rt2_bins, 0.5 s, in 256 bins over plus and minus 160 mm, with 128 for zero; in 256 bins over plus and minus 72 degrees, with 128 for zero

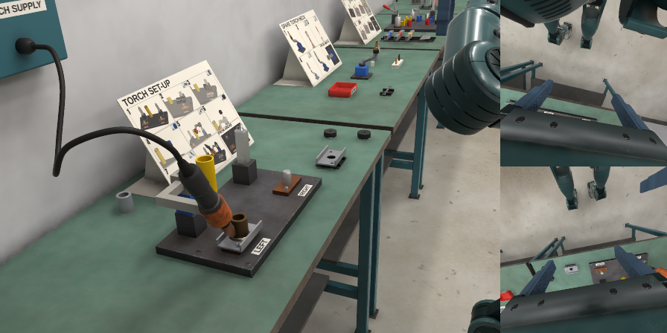R 345 -68 1277, 0 0 -100, 0 100 0, 110. L 251 142 1195, 0 0 -100, 0 100 0, 110. Base. Camera 266 1007 1460, 41 -81 -42, -90 -42 -7

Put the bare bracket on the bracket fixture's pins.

0 128 128 128 128 128 128 0 128 128 128 128 128 128 0 150 128 128
